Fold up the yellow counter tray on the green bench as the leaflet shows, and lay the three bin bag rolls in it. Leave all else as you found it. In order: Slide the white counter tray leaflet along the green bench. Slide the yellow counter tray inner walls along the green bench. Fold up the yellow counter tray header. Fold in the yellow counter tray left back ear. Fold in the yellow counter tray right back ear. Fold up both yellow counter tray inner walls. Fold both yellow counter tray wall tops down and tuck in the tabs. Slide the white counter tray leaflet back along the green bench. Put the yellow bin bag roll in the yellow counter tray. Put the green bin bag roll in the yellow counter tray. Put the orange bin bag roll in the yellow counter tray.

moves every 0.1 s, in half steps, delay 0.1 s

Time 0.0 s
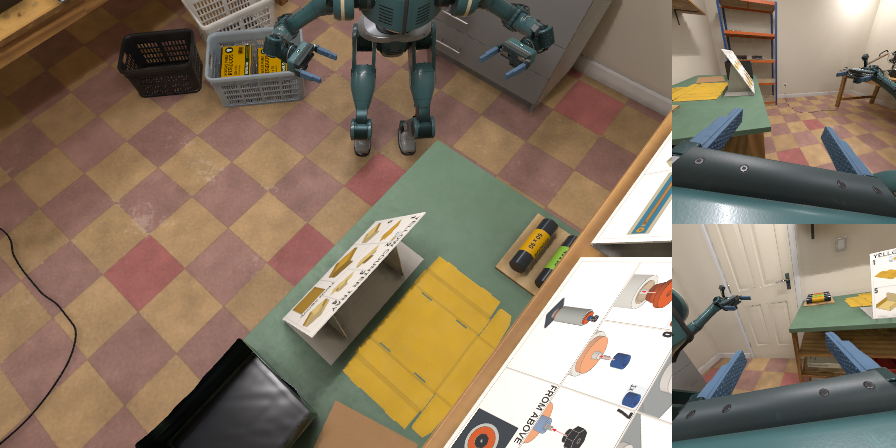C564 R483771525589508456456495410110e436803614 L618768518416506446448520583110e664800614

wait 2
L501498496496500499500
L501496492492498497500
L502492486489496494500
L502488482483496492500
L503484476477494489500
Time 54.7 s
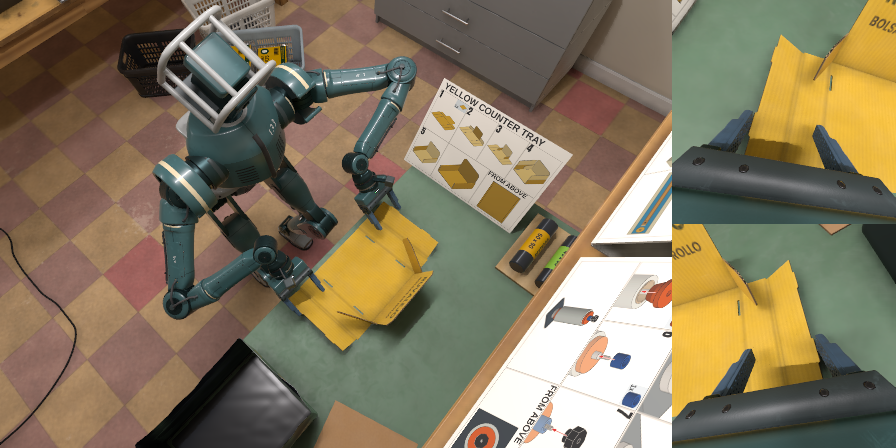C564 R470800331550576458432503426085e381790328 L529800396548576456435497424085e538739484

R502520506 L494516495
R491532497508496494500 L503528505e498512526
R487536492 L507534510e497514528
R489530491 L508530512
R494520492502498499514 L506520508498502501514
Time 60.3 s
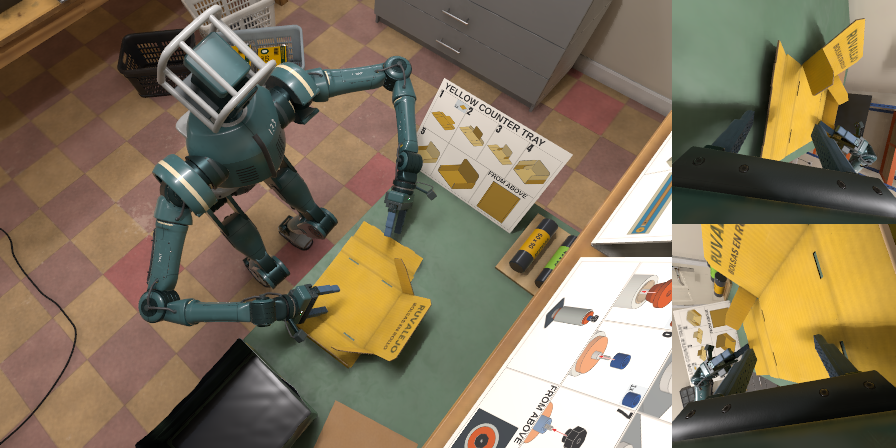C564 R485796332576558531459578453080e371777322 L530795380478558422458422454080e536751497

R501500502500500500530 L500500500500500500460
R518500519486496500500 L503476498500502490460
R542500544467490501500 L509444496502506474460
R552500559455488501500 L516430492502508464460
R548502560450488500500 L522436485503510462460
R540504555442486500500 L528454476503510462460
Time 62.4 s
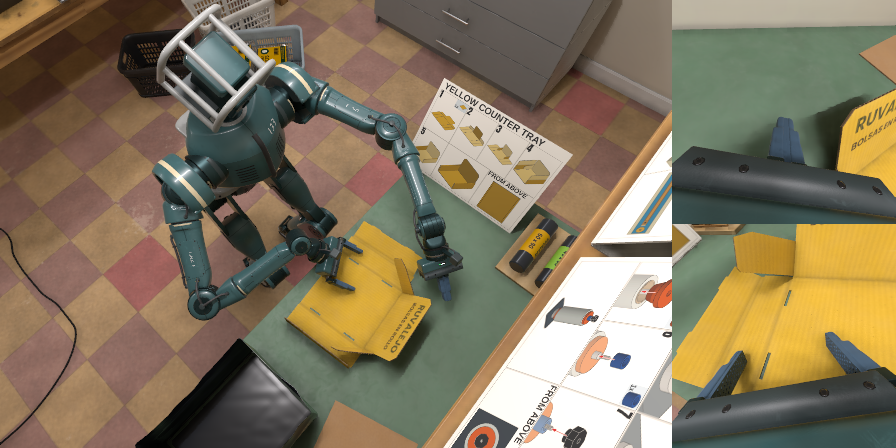C564 R503808358575565486481501402110e400783326 L566796330524564427405500468000e529750440

hold
hold
R497526499497500507500 L486506476
R497530499 L470508453500498500500
R497536499 L465500451
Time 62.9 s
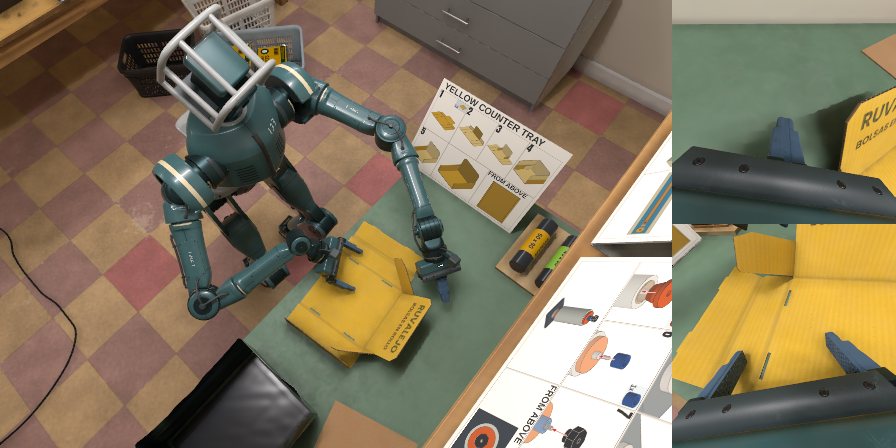C564 R503807358575565486481501402110e400783326 L565798329525564427405500468000e528751439

R497538499498498508500 L472486473
R497540499 L472460497
R496542501 L465440516
R494542499 L457434529
L449446535
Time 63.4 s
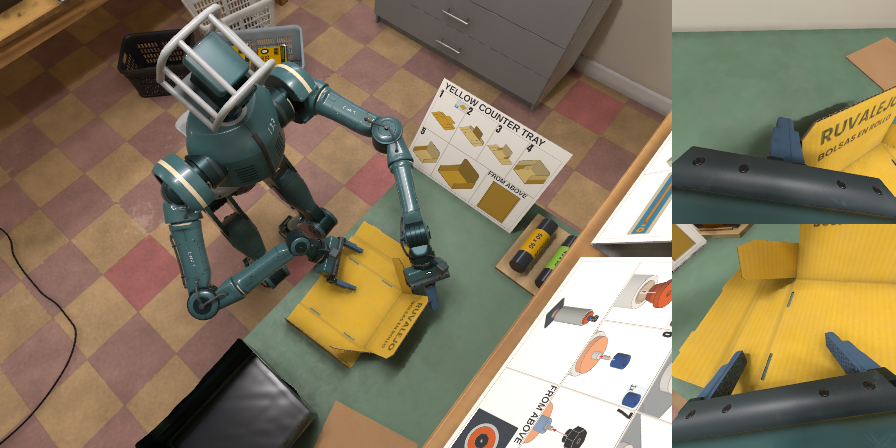C564 R504807359577563487483501402110e399784326 L555790324526564427406500467000e527745437

L450462534e518454544
L457474529
L472488519
L487498506
L510508490
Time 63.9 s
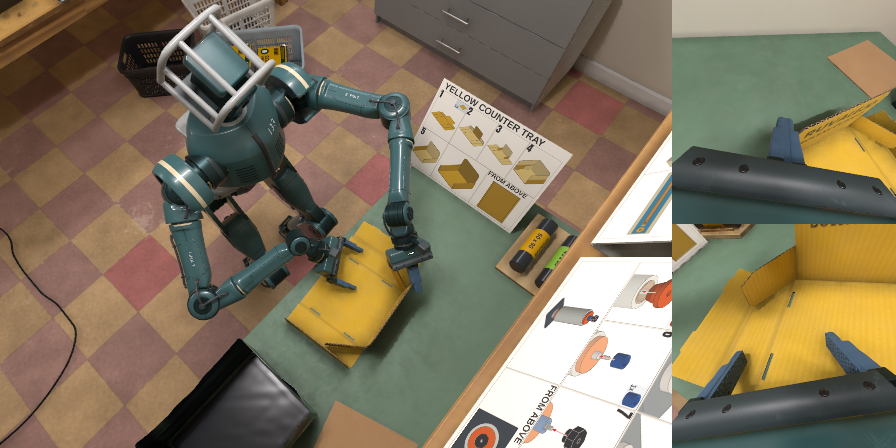C564 R504807359577563487483501402110e399784326 L544780333526564427406500467000e531735446

L529518475
L541532465
L547540466
L556536493
L562532528
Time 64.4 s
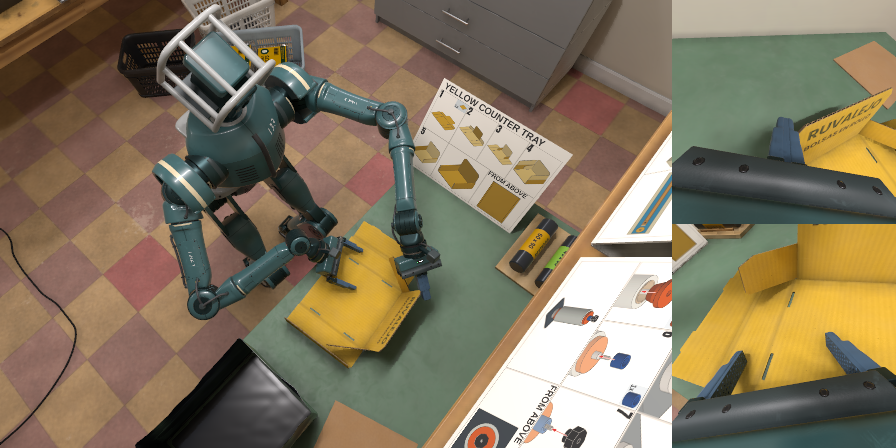C564 R504807359577563487483501402110e399784326 L551784327525564427406500467000e529740441

L551516557499496503500
L522504575498492511500
L497494589499484527500e531480588
L483488596499476542500e525476594
L472488601499472549500e519480603
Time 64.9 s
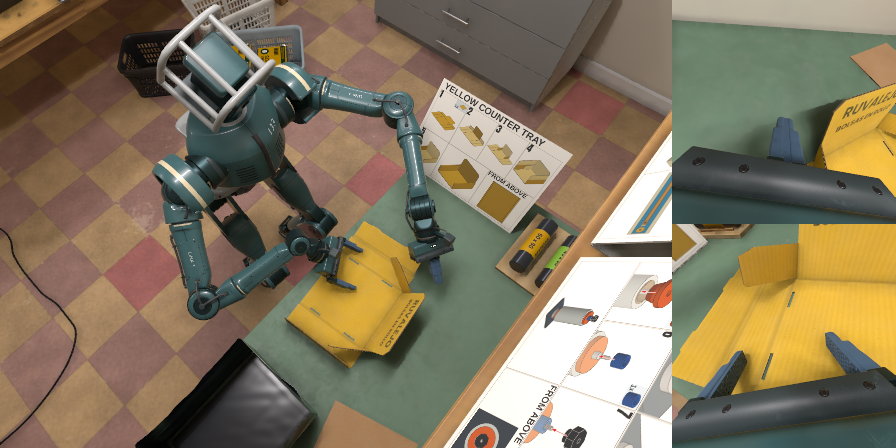C564 R504807359577563487483501401110e399784326 L559787343524565428408491461000e535741455

L466494603499472549500
L459510603500472546500
L450526604500474543500
L442546603500476539500
L438558598499478537500
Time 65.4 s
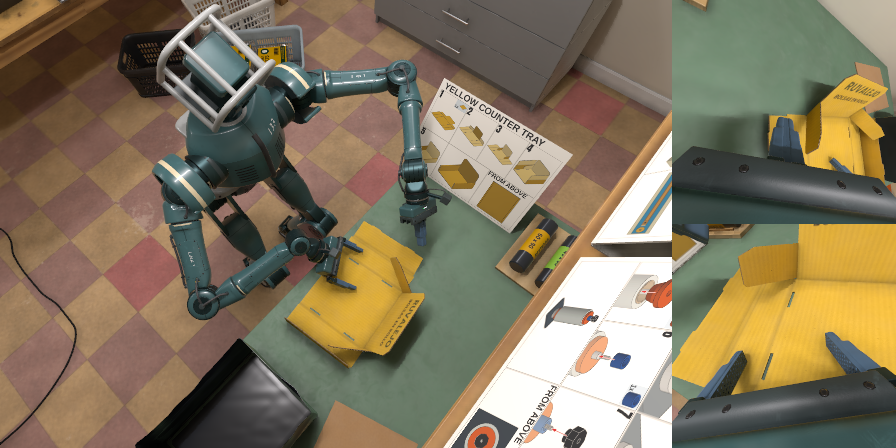C564 R504807359577563487483501401110e399784326 L549787371513572432432456441000e538740483

L441562574500484529500e487520567
L452560547502490521500e492518542
L466550514501496512500e498514508
L477540491
L488528482
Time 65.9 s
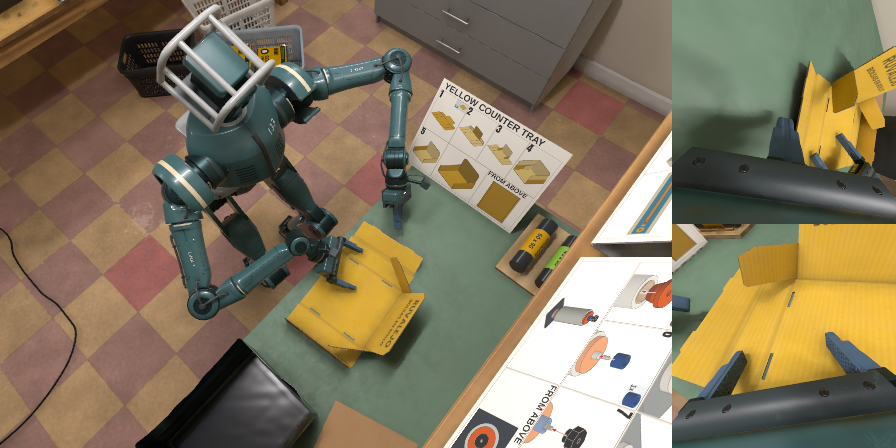C564 R504807359577563487483501402110e399784326 L535802388506573432452442434000e536745498

L495520482
L499510488
hold
hold
hold
hold
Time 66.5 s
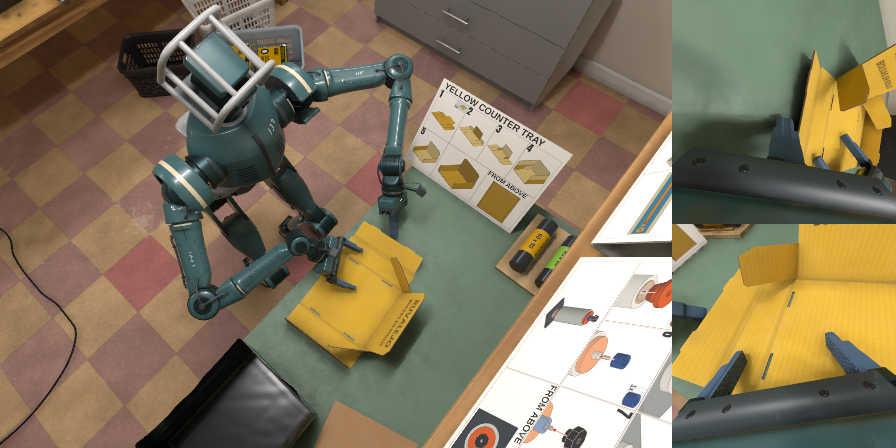C564 R504807359577563487483501401110e399784326 L533805385505573432452442434000e537747494

L503504498
L505506497
hold
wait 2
L494502485502500499500
L488502475
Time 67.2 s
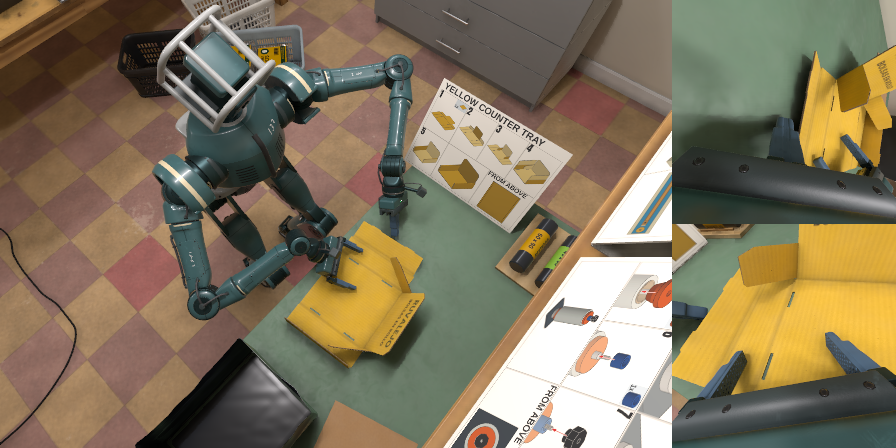C564 R504807359577563487483501401110e399784326 L534806384505573432452442434000e537747494

L486496476
L490492482
L488482479
L484476477
L483476475
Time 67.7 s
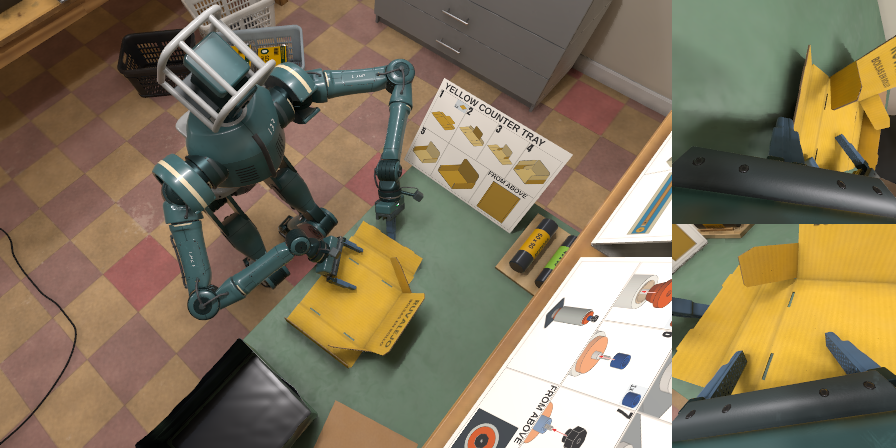C564 R504807359577563487483501402110e400784326 L530803379506574433451443434000e538747489

L481480472
L478486467e504490466
L475494464e503494462
L476504465e502500464
L480510470
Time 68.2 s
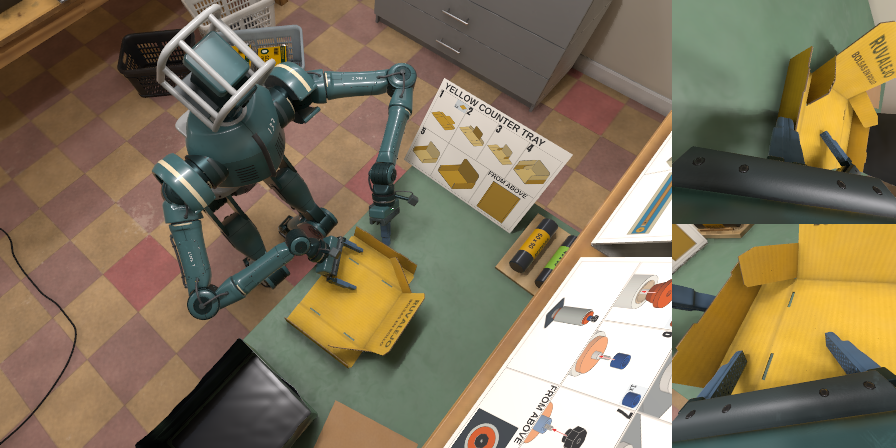C564 R504807359577563487483501402110e399784326 L525798373506574433451443433000e538744481

L488510479
L496508491
L510502510
L524500528
L531506539
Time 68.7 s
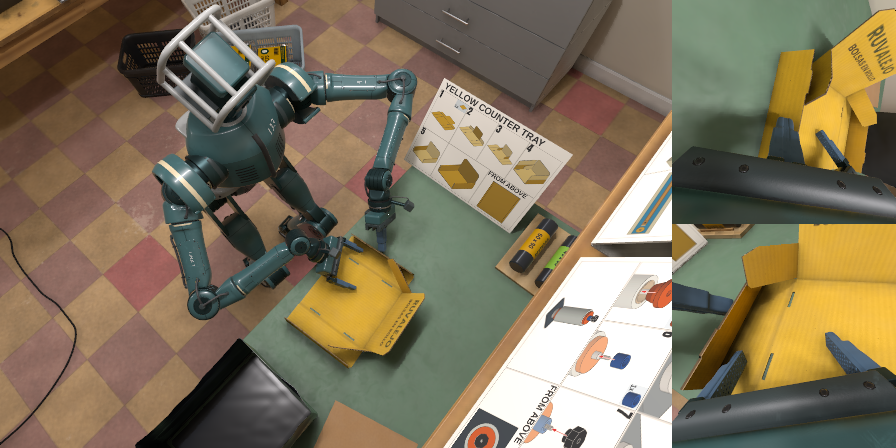C564 R504807359577563487483501401110e399784326 L523799370506573432451443434000e538745478

L535514544
L533514541e496500544
L527510533e496496537
L517506518e497498521
Le499498506
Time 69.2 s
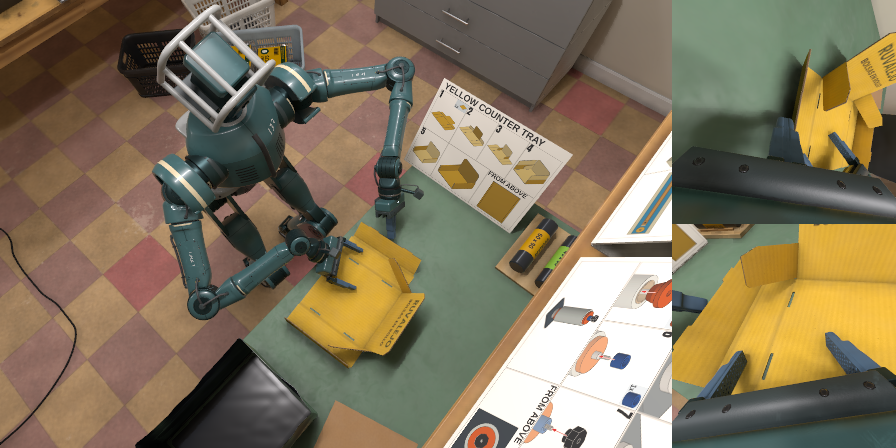C564 R504807359577563487483501401110e399784326 L531800381506573432451443434000e537745490

hold
hold
R495508496499502513460 L522482521500500500540
R491478494499502513460 L536462543500500500540
R487464487498504508460 L524466542499498498540
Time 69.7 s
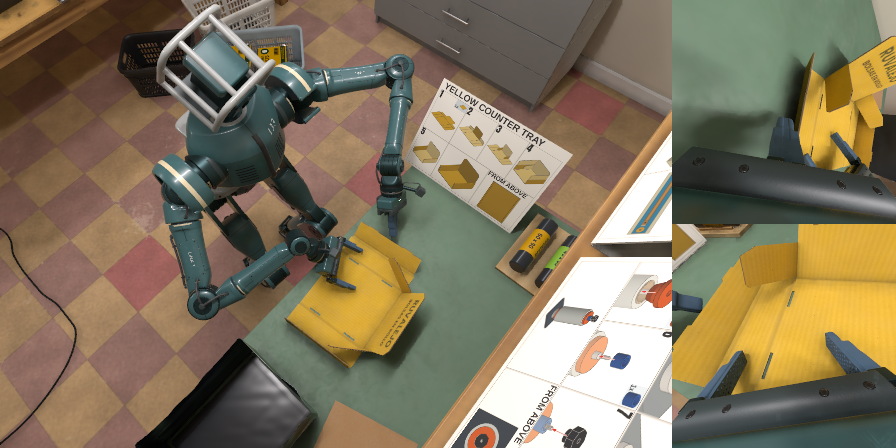C564 R503807359575565487482501402108e400783326 L533799383506574433451443434000e537744493

R472466473496508505461 L495484528494494495540
R443484444492518510500 L470498516489490491540
R416492419488528515500 L455502511484486487540
R405496407487534516500e434468477 L446502505483484485540
R408498403487534516500 L448502502482486488537
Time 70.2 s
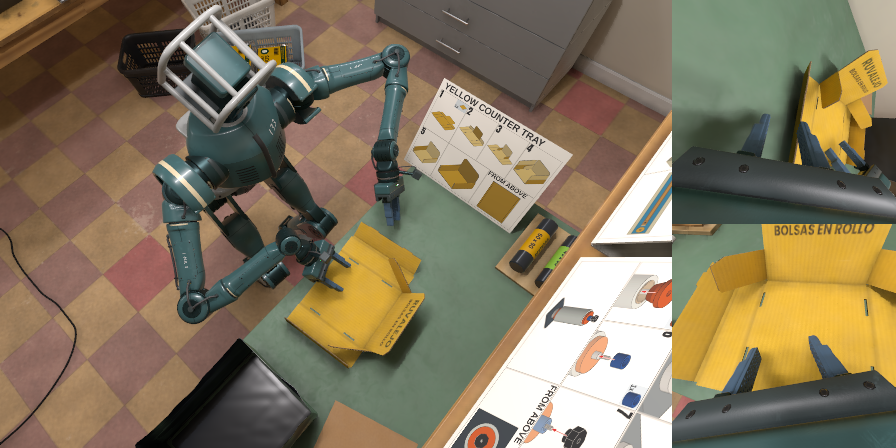C564 R492801347567570474470493405063e394778322 L531794390515568428452441435043e534745503

R420500407488534518500 L458504492487490495500
R435502418490532517500 L469508483493496500500e508514473
R455504437492526513500 L475514471497500502500
R470508455493518507500 L479516466497500502500
R486520476496510505500 L479514466
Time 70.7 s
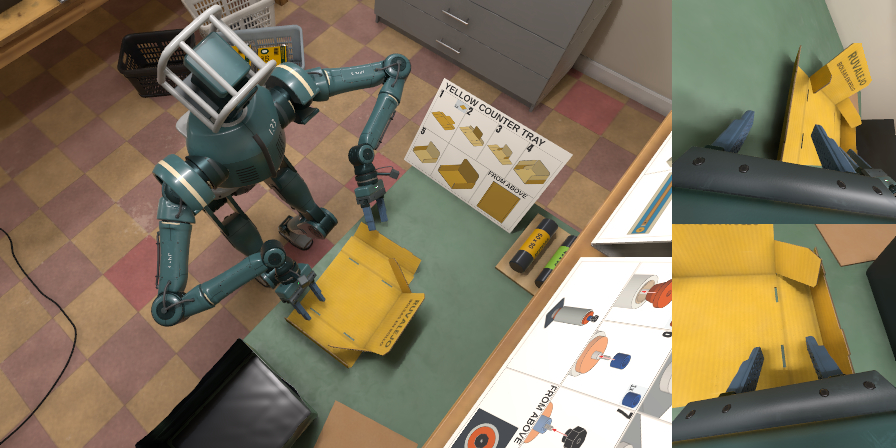C564 R473801325546574451447478418060e382772319 L520796387524559423454437437080e535751498

R496530491 L479512469498500501500
R500530500 L482506474
R499524503 L484504477e506504469
R500518500 L488502482e504500473
R500520500 L492504488
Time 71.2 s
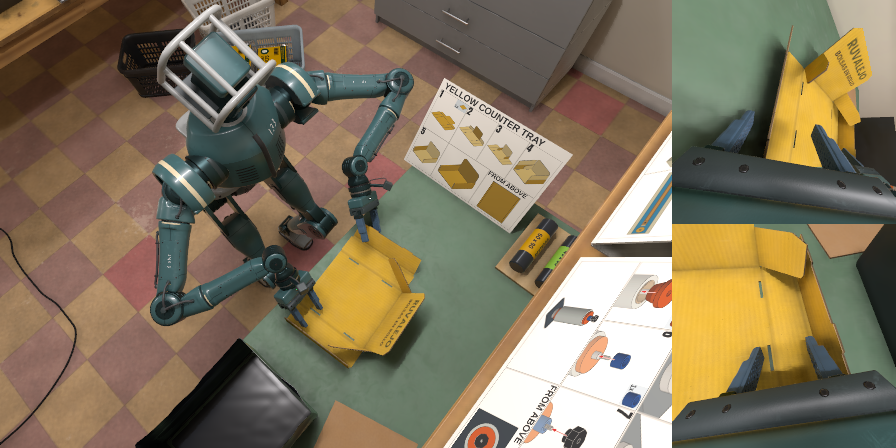C564 R471806322543574447444476421059e380773319 L515798379523558422455436438080e537755488

hold
L501502497
hold
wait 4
L500500500
hold
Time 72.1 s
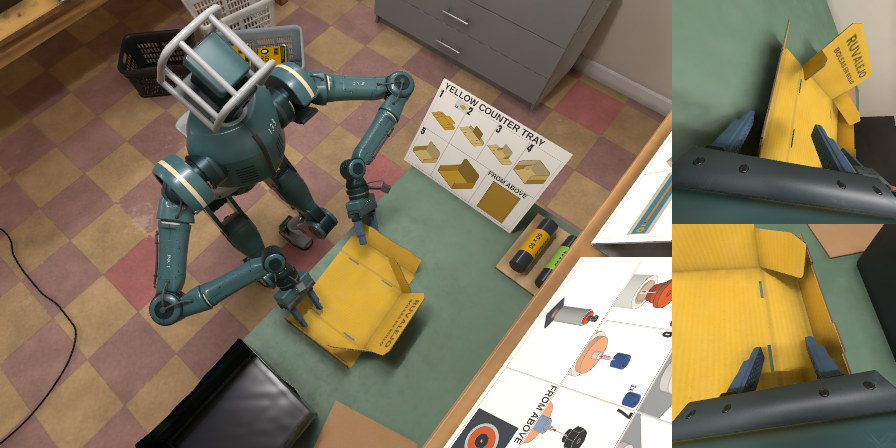C564 R471806322543573448443477421058e380773319 L514798378523558422455436438080e537755485

hold
L501502497
hold
R497520495501500504540
R489520488501500504540
R485518481501500504540
R484518480499500506540
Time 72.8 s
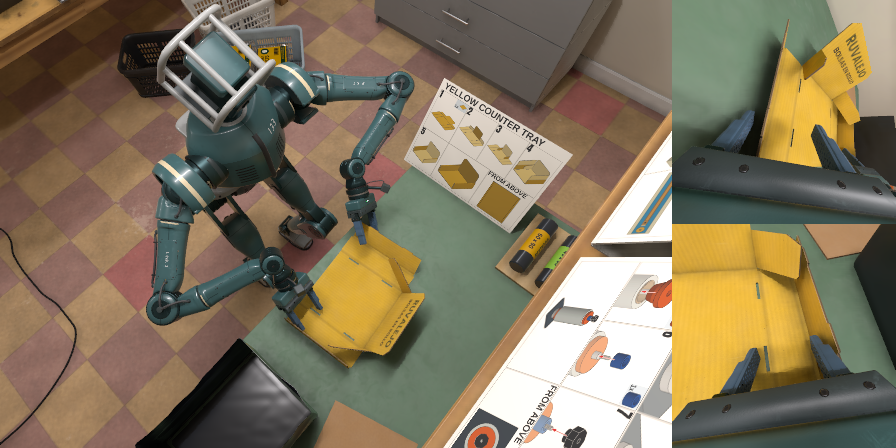C564 R470806320544573448443478421074e378773319 L514798378523558422455436438080e537755485

R485518481499500506500
R488522486503500505500
R494524492507500503500
R498528497512500499500 L502502499
R499526498515500494500
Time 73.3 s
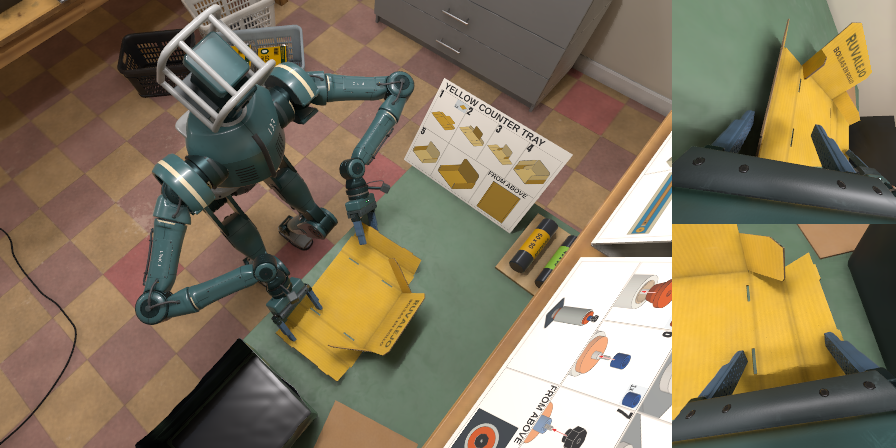C564 R467806317546574451443482420108e372770319 L514798378523558422454436438080e537755485

R498522497519500492500
R494510495517500493500
R490496490513500494500
R484486480510500493500
R477486470508500494500
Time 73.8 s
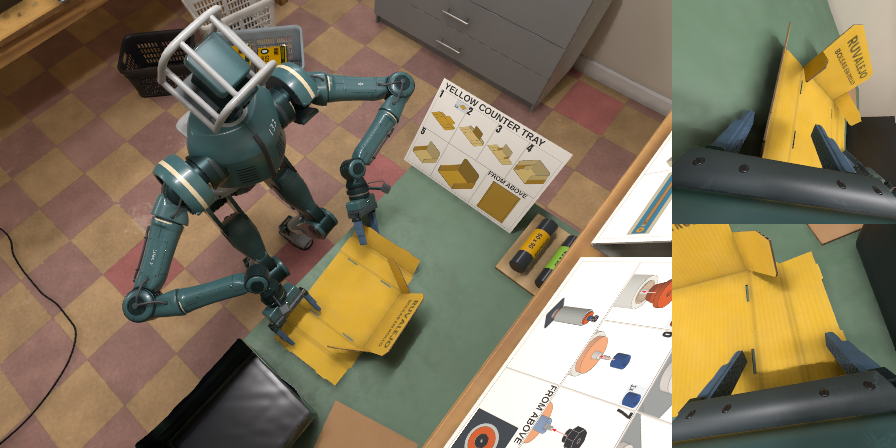C564 R466806315553576462442499418110e365768320 L514799378523558422455436438080e537755486

R476494468505500497500
R482498474505500497500
R489500483
hold
R499502498
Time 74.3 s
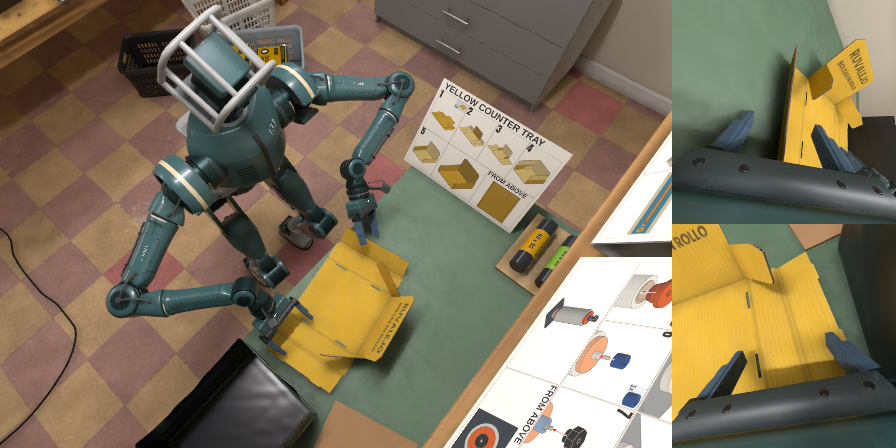C564 R461805309555576466442505418110e357762321 L514798378523558422455436438080e537755485

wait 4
R500504500
hold
hold
R501502502
hold
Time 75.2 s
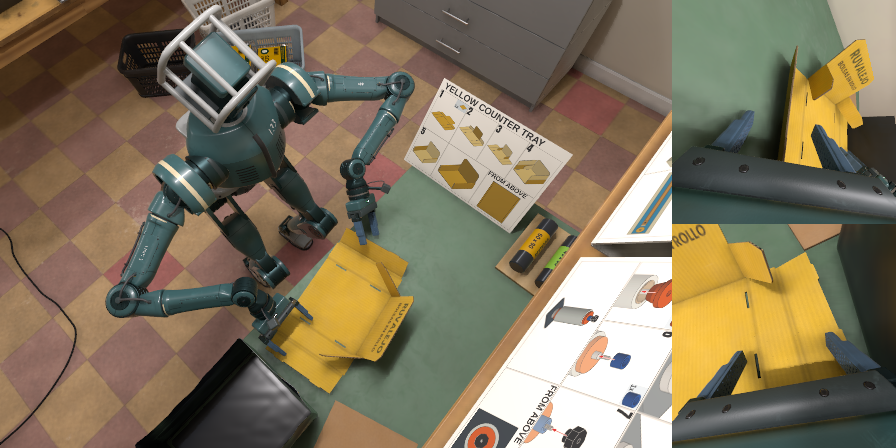C564 R461805309555576465442504418110e356762321 L514798378523558422455436438080e537755485

R502502503 L504500502
R506504513 L525496519500504500500
R511506524502502499500 L547494538500508500500
R520506540502506499500e529514493 L555494545500510500500
R526504552500508500500e545524491 L548494542500508500500e486472568
R531500564500508500500 L536496539500506500500e484476552
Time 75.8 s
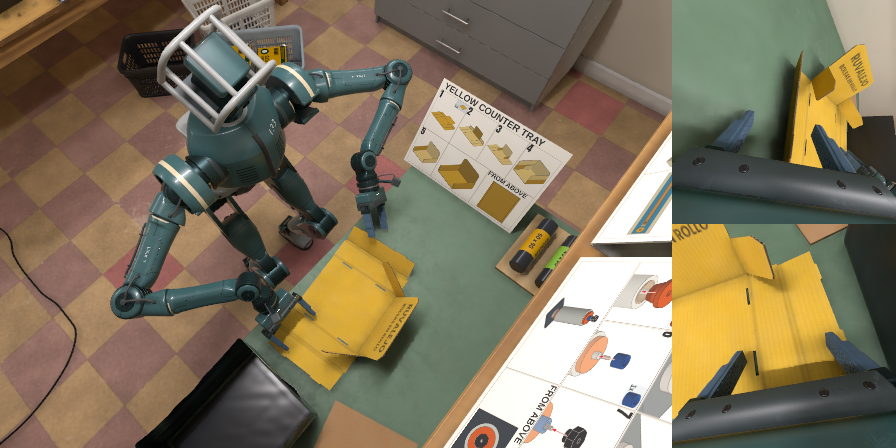C564 R464806314554576465441505420110e360765321 L522797384520558421452436441080e536752497

R533500570500508500500 L525498536500504500500
R534502568500510500500 L515502533502502499500
R534502568502510499500 L509502530503502498500
R530502559502508499500 L506502530505502497500
R523500548500504500500 L505504528505500497500
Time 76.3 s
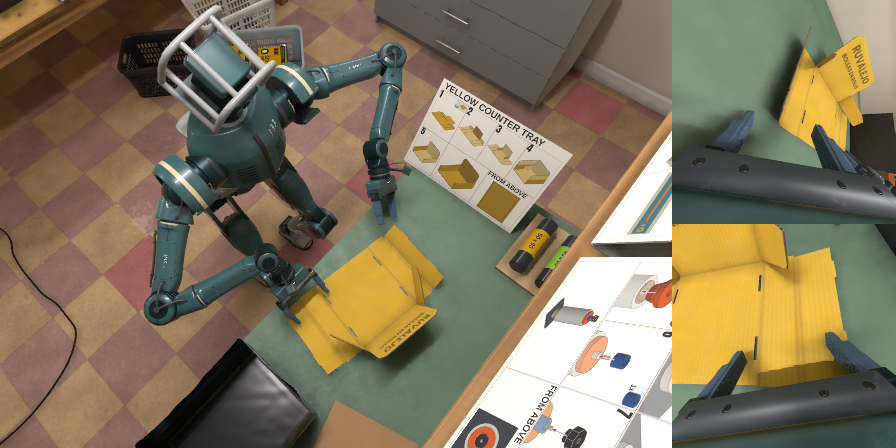C564 R472806332551576460434505425110e378775320 L528797394517559421449437442080e532748509

R516502530495500506500 L504506527504498495500
R511502519489494512500 L504506524504498495500
R508500512475486524500e552488498 L502504513
R508494509463478535500e568460490 L501502504502500499500
R511482505465482534500e573446489
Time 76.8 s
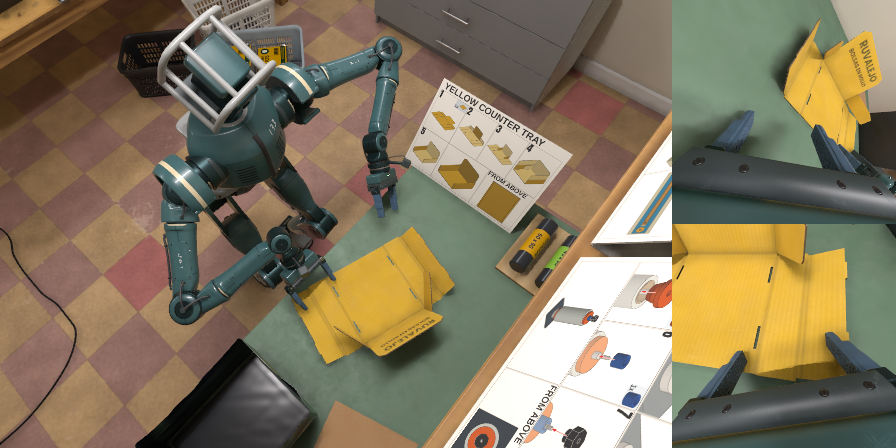C564 R476806340545576453436491423110e392778321 L529798400520561423447441439080e529747515

R509476506476488528500e563448493
R505464504490494514500e538446491
R501452502500498500500e511448488
R500466500e498468489 L500498500
R500488500
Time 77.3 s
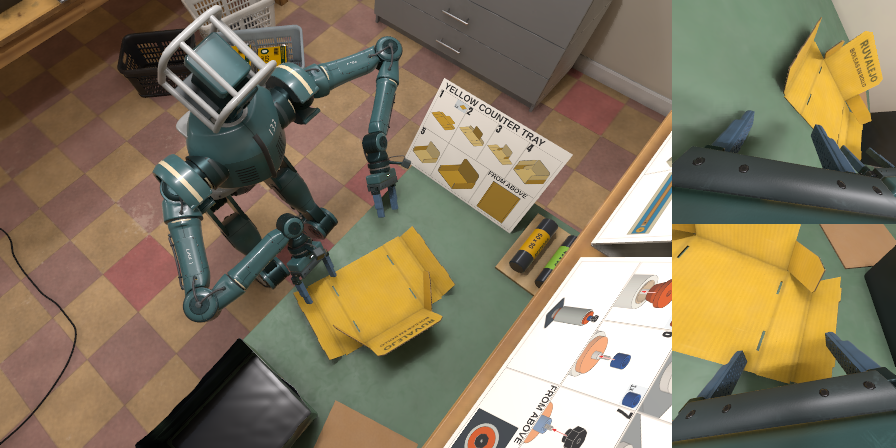C564 R478798341537574444448466421110e405763319 L529798400520561423447441439080e529747515

hold
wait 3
R500498500
hold
hold
R502500499
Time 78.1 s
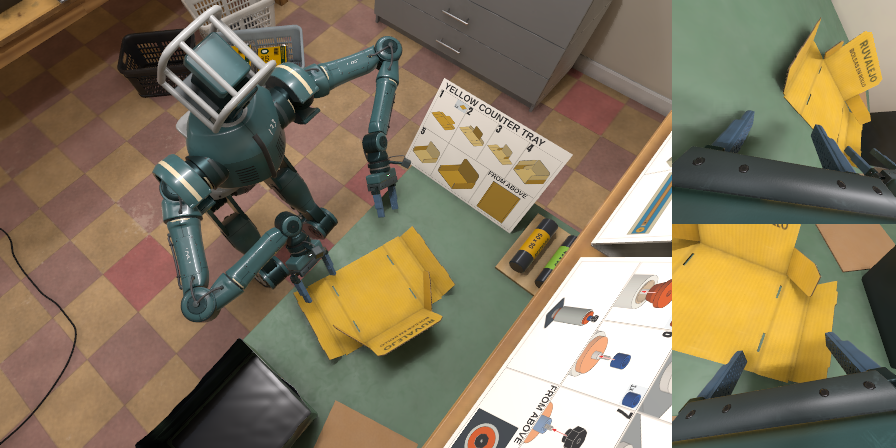C564 R478796341538574444448467421110e405762318 L529798400520561423447441439080e529747515

hold
hold
R478488479513516487470e462480487 L530498473500512500500
R457476459524534472500e426476480 L561496444502524499500e524470450
R454476454528538466500e412488485 L570494436502528499500e526458434
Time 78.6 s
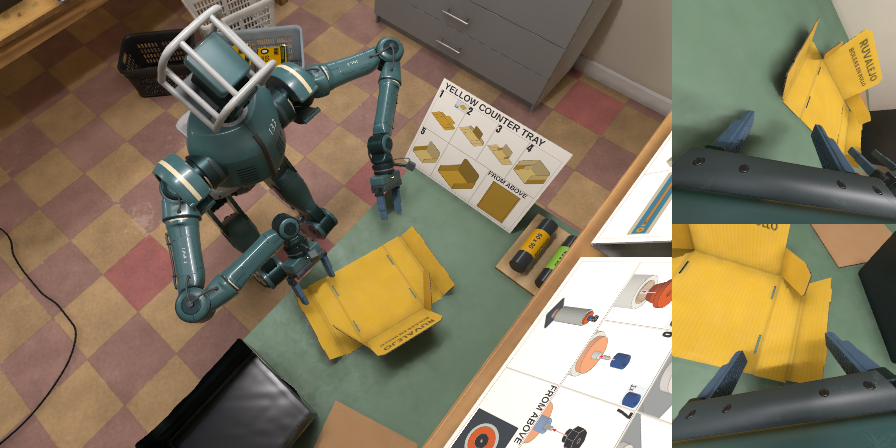C564 R475794338538575446440475424105e402760317 L533798396515561423444441442080e530747513

R464486464526532468500e419500492 L563492443499524498500e524470440
R471492471523526470500 L557494449499520498500e518500449
R478506479525522466500 L548498450500520500500e516520448
R486520483529520461500 L541500450500520500500
R493532486528516459500 L527498458499514498500
